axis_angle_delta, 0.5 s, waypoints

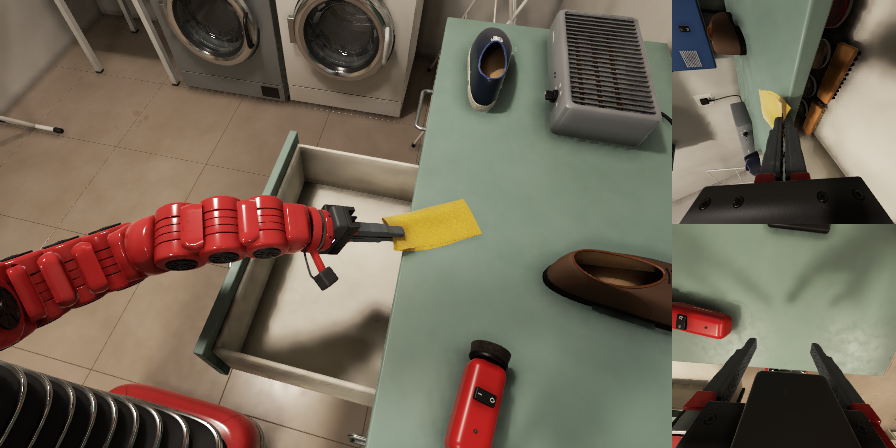R 667 89 292, 0 0 -100, 0 -100 0, 80. L 521 516 185, 78 43 -46, -41 -22 -89, 2. Camera 522 161 770, -15 51 -85, 97 25 -2

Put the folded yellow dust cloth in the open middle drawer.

right position: 0.0 0.0 0.0
left position: -5.0 2.5 3.9; rotation: -0.48 0.68 0.55 17.5; gripper: 0.0
